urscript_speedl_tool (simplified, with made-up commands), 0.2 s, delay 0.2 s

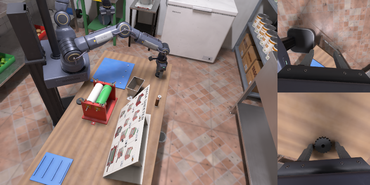R 234 922 1062, 0 100 0, -21 0 98, 69. L -193 718 1417, 0 100 0, 92 0 38, 60. Base. Camera 933, 6 73 68, 100 -8 0

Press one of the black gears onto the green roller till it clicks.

right: speedl(in_tool([0.001, 0.002, 0.007, 0.00, 0.00, 0.00]), a=5)
right: rq_move(110)
left: speedl(in_tool([0.000, 0.000, 0.000, 0.00, 0.00, 0.00]), a=5)
left: rq_move(116)
set_base([0.000, 0.000, 0.00])
